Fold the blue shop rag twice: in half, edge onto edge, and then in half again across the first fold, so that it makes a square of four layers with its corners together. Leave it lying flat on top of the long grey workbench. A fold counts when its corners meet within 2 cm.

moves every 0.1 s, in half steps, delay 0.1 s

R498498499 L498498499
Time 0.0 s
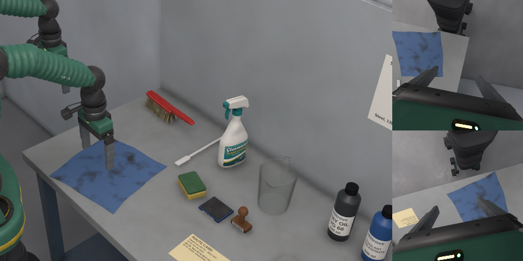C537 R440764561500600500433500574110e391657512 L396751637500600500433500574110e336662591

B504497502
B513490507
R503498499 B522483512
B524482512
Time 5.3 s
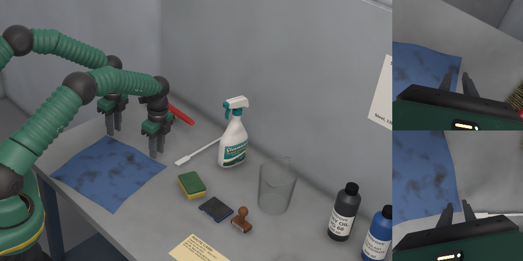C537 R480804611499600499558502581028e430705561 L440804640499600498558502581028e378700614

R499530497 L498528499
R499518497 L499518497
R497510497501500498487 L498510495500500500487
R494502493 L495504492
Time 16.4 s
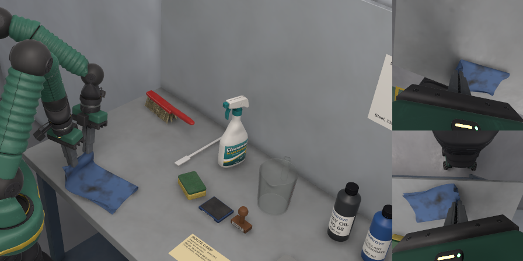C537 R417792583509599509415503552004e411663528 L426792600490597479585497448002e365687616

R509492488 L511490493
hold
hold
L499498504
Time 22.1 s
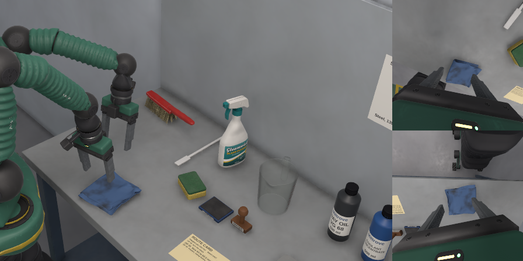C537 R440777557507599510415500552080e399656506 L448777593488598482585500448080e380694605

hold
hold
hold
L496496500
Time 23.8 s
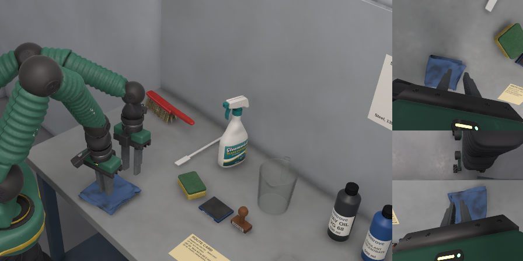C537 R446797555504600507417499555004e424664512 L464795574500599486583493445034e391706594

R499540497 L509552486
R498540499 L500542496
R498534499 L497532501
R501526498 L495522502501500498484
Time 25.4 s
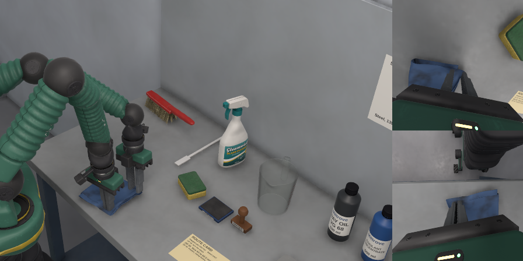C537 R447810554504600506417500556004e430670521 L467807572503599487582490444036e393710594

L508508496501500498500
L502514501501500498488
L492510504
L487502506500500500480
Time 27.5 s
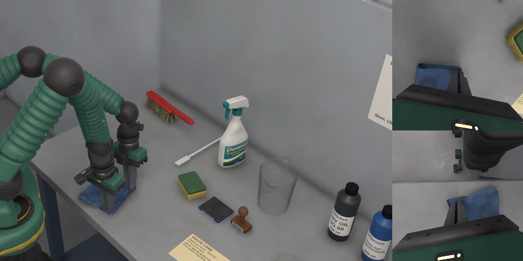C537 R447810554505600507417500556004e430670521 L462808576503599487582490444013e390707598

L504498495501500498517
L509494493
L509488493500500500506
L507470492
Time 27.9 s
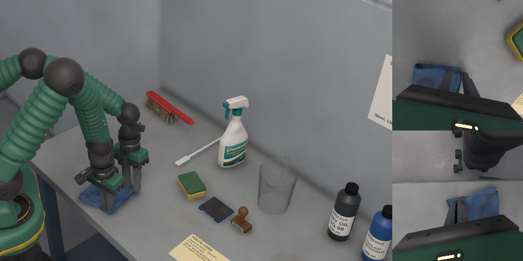C537 R447810554505600506417500556004e430670521 L464808575504599487582490444034e391708597

L504452495
L499462497
hold
hold
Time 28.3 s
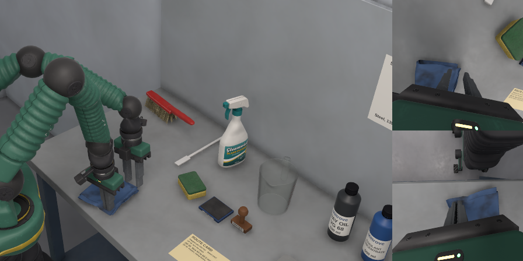C537 R447810554505600507417500556004e430670521 L464801575504599487582490444034e390705596

hold
hold
R499476497 L498478499
R499450497500500500540 L500458500500500500540
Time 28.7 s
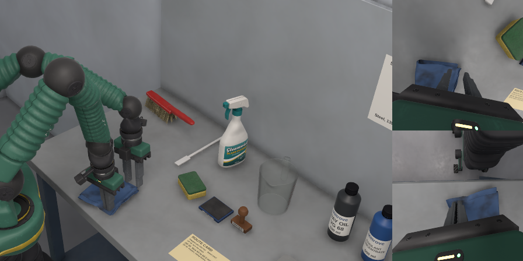C537 R447808554504600506417500556004e430669520 L464800575503599487582490444034e390704596

R493422502500500500540 L495438502500500500540e485478507
R485404507500500500540 L485428505500500500540
R476398514500500500540 L474424514500500500529
R472402519500500500539 L470426519
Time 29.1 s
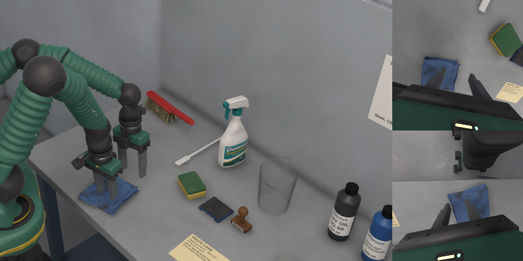C537 R445790556505600507418500557055e417660509 L463787576504599487582490444080e385697598

R472416519 L472438519
R475436516 L477454515
R485464512 L485474507
R494486504
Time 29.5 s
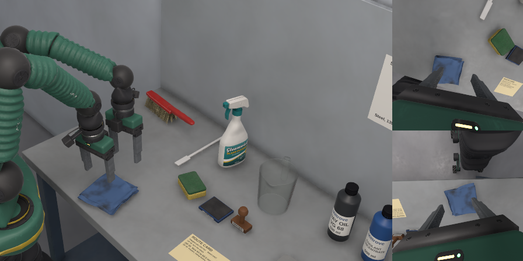C537 R440777559505600506418501557080e403656507 L458777579504599487582489444080e380690599

R498496499
hold
hold
hold
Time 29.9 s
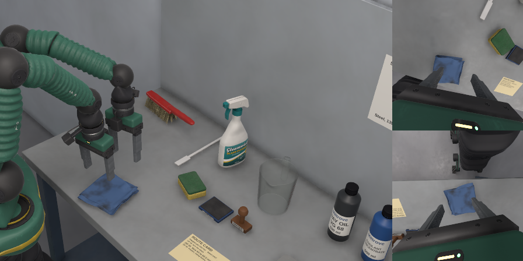C537 R440777559505600506418500557080e403656507 L458777579503599487582490444080e380691599

hold
hold
hold
L498496499
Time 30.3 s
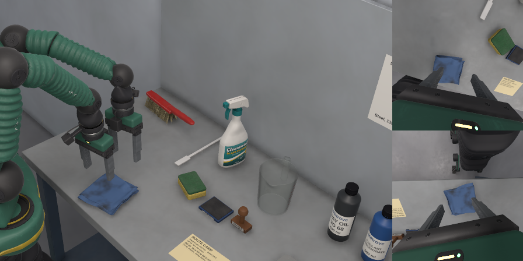C537 R440777559505600506418500557080e403656507 L458777579503599487582490444080e380691599

hold
hold
hold
hold
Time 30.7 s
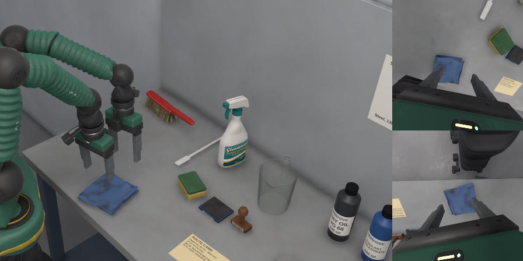C537 R440777559505600506418500557080e403656507 L458777579503599487582490444080e380691599

done
